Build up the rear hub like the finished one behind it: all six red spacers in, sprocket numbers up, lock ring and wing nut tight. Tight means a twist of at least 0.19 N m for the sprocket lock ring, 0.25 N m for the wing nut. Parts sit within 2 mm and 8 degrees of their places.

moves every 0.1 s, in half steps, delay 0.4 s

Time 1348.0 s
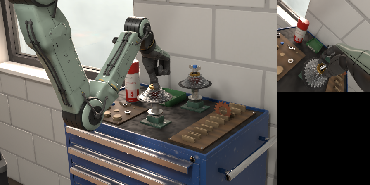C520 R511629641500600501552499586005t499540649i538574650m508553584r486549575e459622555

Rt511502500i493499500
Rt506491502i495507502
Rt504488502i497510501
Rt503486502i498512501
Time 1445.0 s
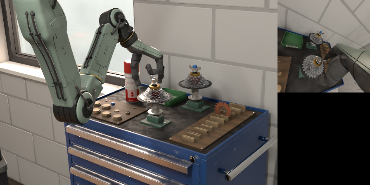C520 R505624633500600500594500535040t519516648i520598650m508553590r487548579e451618554

R479500511500478500500i500495500
R484500518500476502500i501495500
R490500521500476502500i502495500
R499500522500478500500
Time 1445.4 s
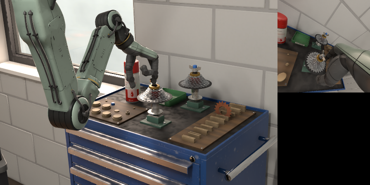C520 R500625631500600501587500549040t519516648i518598650m508553590r487548579e449620550

R507500523500478500500
R515500522500476500500i501501500
R522502520500476500500i500503500
R530502515500478502500i500504500
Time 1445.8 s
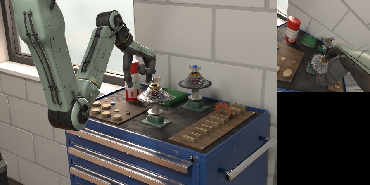C520 R498624635500600501576500565037t519516648i519592650m508553590r487548579e449620550

R535502508500478502500i500505500
R536500502500480500500i500505500
R536498494500482500500i499505500
R531498486502488500500
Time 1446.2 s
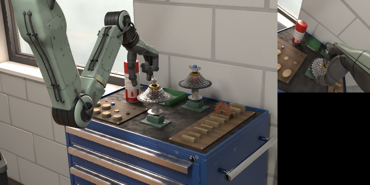C520 R501624639500600500565500576036t519517648i520591650m508553590r487548579e452619552

R526500481502496500500
R519500476500500500500
R511500473
R505500471
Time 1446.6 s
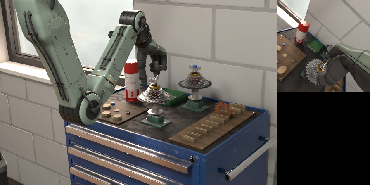C520 R509624638499600500552500586039t519517648i520596650m508553590r487548579e458618553

R499502472i499498500
R491502473
R485500476i499496500
R480498480
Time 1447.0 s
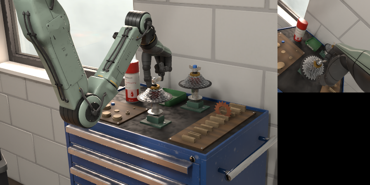C520 R512624633499600501552500586040t519517648i520599650m508553590r487548579e458618551

R474500487i500495500
R473500495i501494500
R472502501
R471500509i501494500
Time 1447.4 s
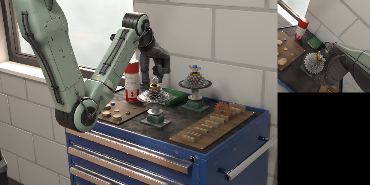C520 R509624627499600501552500585040t519516648i518599650m508553590r487548579e454620546

R474498517i501495500
R478498523i502496500
R485500528
R492500531i501501500
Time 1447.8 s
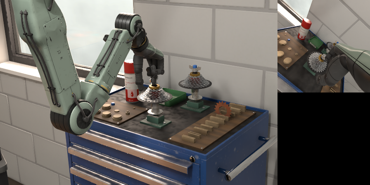C520 R503624627499600500552500585039t519516648i518596650m508553590r487548579e452620545

R502502532
R509502529i501504501
R517502524i501505501
R522502518i500505500
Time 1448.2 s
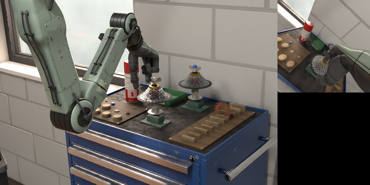C520 R500624632499600501552500585036t519516648i520591650m508553590r487548579e452620547

R528500513i499505500
R529500505
R528500497i499504500
R527500489
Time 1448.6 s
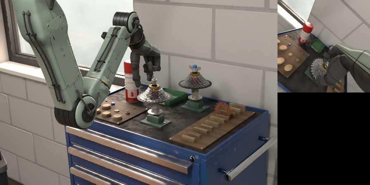C520 R502624637499600500552500586037t519517648i521593650m508553590r487548579e454619551

R524498483
R520498480i499501500
R512500479
R505500477i499499499
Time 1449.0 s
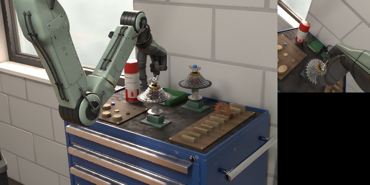C520 R508624638499600500552500586039t519517648i520596650m508553590r487548579e457618553

R501500478i499498499
R500500480i499497500
R498500486i499496500
R499500492
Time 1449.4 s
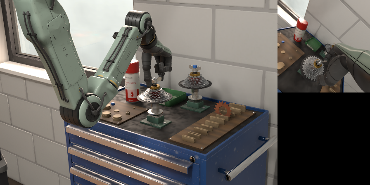C520 R512624633499600501552500586040t519516648i520599650m508553590r487548579e458618551

Ri500496500
Ri500496500
hold
Ri501496500
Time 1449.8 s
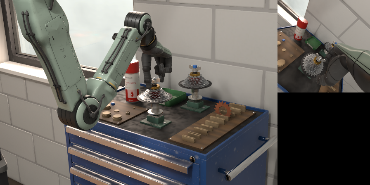C520 R512624630499600501552500586040t519516648i519598650m508553590r487548579e457619549

R498500498
R496500496
R493500495
R489500491
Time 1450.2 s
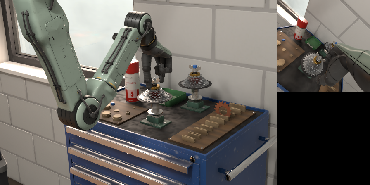C520 R512624630499600500552500586039t519516648i519596650m508553590r487548579e457619549

R487500489
R484500488
R480502488
R475500493i501496500
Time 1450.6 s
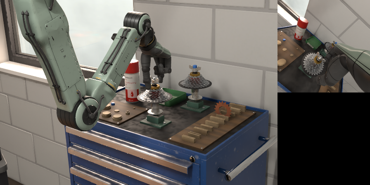C520 R510624629499600500552500585039t519516648i519596650m508553590r487548579e456619548

R472500499
R473500507
R476500515
R480500520i501498500
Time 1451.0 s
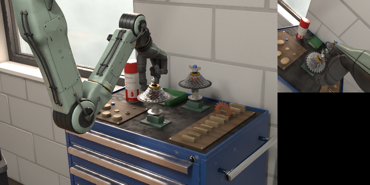C520 R507625627499600501552500585039t519516648i519596650m508553590r487548579e454620546

R485500524
R491500527i501501500
R499500528i501502500
R507502527i501504501
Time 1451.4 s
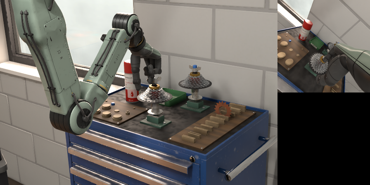C520 R501624629499600500552500585037t519516648i519592650m508553590r487548579e452620546

R513502525
R520502518i500505500
R526500513i500504500
R527500507i499505500
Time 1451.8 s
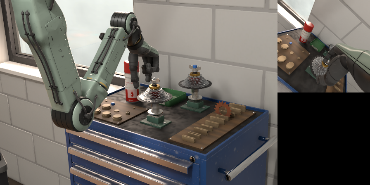C520 R501624634499600500552500585036t519517648i520591650m508553590r487548579e452620548

R528500499
R525500493
R523500487
R520498482
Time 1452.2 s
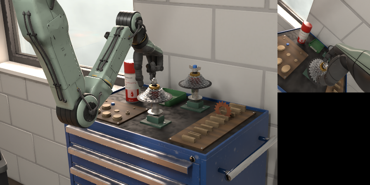C520 R505625638499600500552500586038t519517648i521595650m508553590r487548579e455618552

R516498478i498501499
R507500475
R501500472i499498499
R493500473
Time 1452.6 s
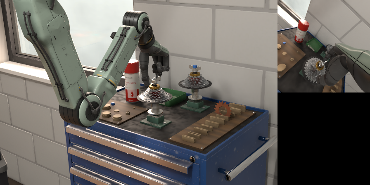C520 R511625635499600500552500586040t519517648i520598650m508553590r487548579e458618552

R489500477i500496500
R488500483i500495500
R489500489
R491500493i500494501
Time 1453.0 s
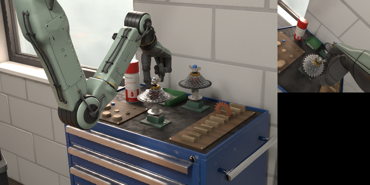C520 R511624631499600501552500586041t519516648i519600649m508553590r487548579e457619550

R496500496i501494501
hold
Ri501495500
hold
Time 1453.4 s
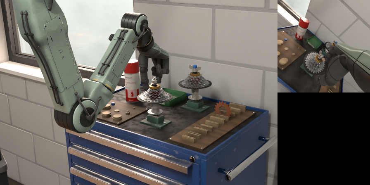C520 R509625627499600501552500585040t519516648i519598649m508553590r487548579e455620547

hold
R496500498
R492500497
R490500497i501497499
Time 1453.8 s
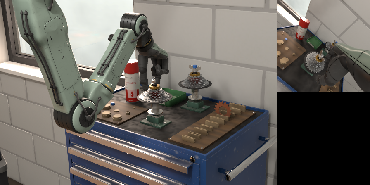C520 R509625627499600500552500585039t519516648i519595650m508553590r487548579e454620546

R488500497
R486500500
R486498502i501498500
R486498502
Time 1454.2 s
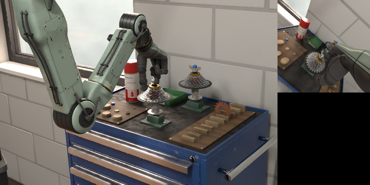C520 R507625627499600500552500585038t519516648i519595650m508553590r487548579e454620546

R488498501i501499500
R488500503
R489500505
R489500505
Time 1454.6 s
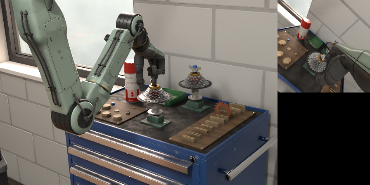C520 R505625627499600500552500585038t519517648i519594650m508553590r487548579e452620545

R489500505i501499501
R491500509i501500501
R493500511
R493500513
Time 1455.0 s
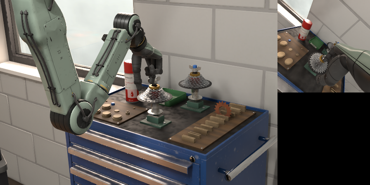C520 R503624628499600500552500585038t519517648i519594649m508553590r487548579e452620545

R493500513i501501500
R493502513
R496500515i501502500
R498500514i501503500
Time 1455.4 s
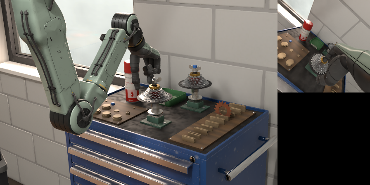C520 R501624630499600500552500585038t519517648i519594650m508553590r487548579e452620546

R502500514
R502500514i500504500
R501500512i500504500
R505500511i499505500
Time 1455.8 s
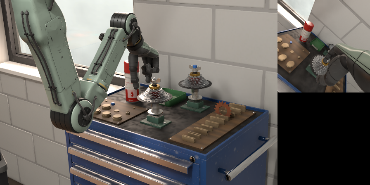C520 R500624632499600500552500585037t519517648i520593650m508553590r487548579e452620547

R507500511
R507500509
R507500509
R509500509
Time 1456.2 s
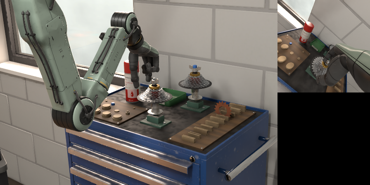C520 R501624634499600500552500585038t519517648i520594650m508553590r487548579e453620549

R511500507
R513500505
R513500505
R511502505
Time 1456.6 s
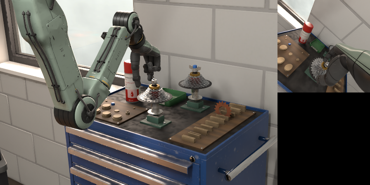C520 R502624636499600500552500586038t519517648i520596650m508553590r487548579e454619551

R510502501
R512500499i499502499
R512500499
R512500499
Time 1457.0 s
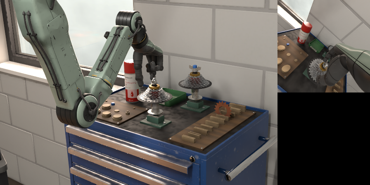C520 R505624638499600500552500586039t519517648i520596650m508553590r487548579e455618552

R512500499
R512500497
R511500495i499501501
R513500492
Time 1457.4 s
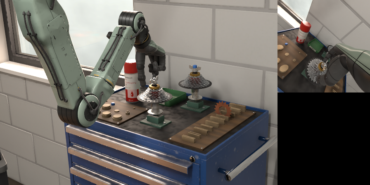C520 R507624637499600500552500586039t519517648i520596649m508553590r487548579e456618552

R513500492
R509500493i499499500
R505500491
R505500489i499498500
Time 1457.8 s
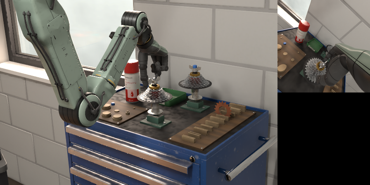C520 R509624637499600500552500586040t519516648i520598650m508553590r487548579e457618552

R505500487
R505500487i499498500
R503500488
R501500488i500497499
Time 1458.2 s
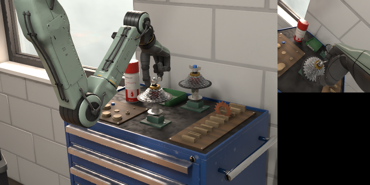C520 R511625635499600500552500586040t519516648i519598650m508553590r487548579e458618552

R499500488
R498500486
R498498486i501497500
R497498488
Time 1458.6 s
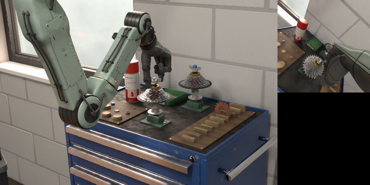C520 R511625632499600500552500586039t519516648i518597650m508553590r487548579e457619550

R495500491i501496500
R493500491
R493500489
R491500491i500495500
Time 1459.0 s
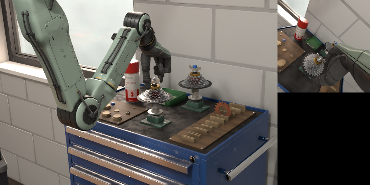C520 R511624630499600500552500586039t519516648i519597650m508553590r487548579e456619549

R489500493
R489500493
R489500493
R489500495
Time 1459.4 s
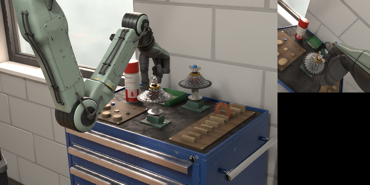C520 R510625628499600500552500585039t519516648i519597650m508553590r487548579e455619547

R488500499
R488500499
R488500501i501497501
R486500502
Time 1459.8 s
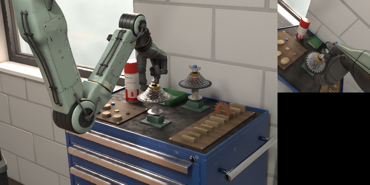C520 R507625627499600500552500585038t519516648i519595650m508553590r487548579e454620546

R486498502
R488498503i501498500
R489500507
R489500507i502499499
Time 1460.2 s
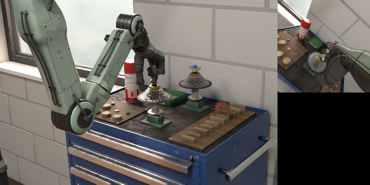C520 R505625627499600500552500585038t519516648i519595650m508553590r487548579e453620545

R489500507i502500499
R491498509
R493498511i501502500
R493500513
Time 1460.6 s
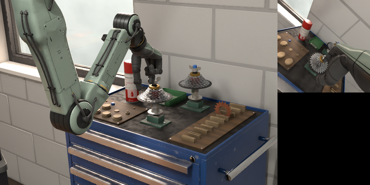C520 R503624628499600500552500585038t519516648i519594650m508553590r487548579e452620545

R495500513i500503501
R495500513i500503501
R497500512i500504500
R500500514
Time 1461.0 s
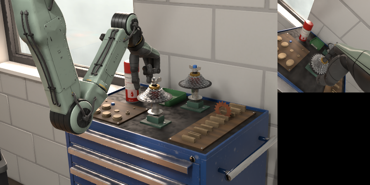C520 R501624630499600500552500585037t519517648i520593649m508553590r487548579e452620546

R502502514i500504500
R502502514
R504502514i499504500
R505500511i499504500
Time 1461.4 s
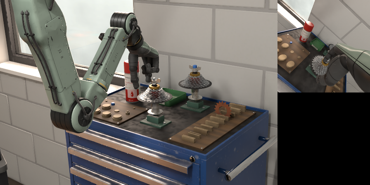C520 R500624632499600500552500585038t519517648i520594650m508553590r487548579e452620548

R507500511
R507502511i500505500
R509502511
R511500509i500505500
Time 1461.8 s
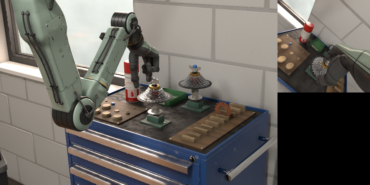C520 R501624635499600500552500585038t519517648i520594650m508553590r487548579e453619549

R513500507
R513500507i499505500
R513500505
R515500504
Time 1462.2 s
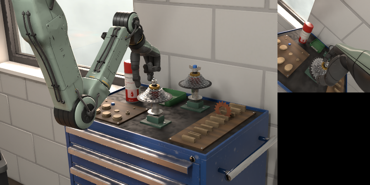C520 R502624637499600500552500586038t519517648i520595650m508553590r487548579e454619551

R516500502
R516500500i498505500
R516500498
R518498498
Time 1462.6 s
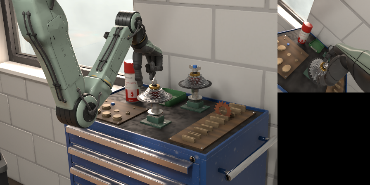C520 R504624638499600500551500586038t519517648i520595650m508553590r487548579e455618552

R498500500500500500500i498506500
hold
Ri499502500
R502500500i501497500
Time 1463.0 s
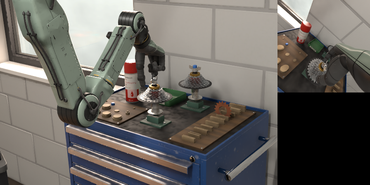C520 R506624638499600500551500586038t519517648i520595650m508553590r487548579e456618553

Ri501496500
Ri501496500
R500500500500498500500i500497500
R502500500500494500500i500499500
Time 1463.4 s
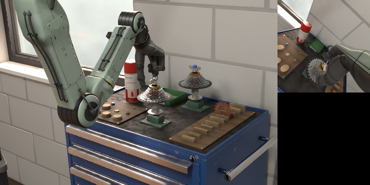C520 R506625638499600500551500586041t519516648i519599650m508553590r487548579e456618552

R502498502500488500500
R505498505500480500500
R507500505500474500500
R507502505500472500500
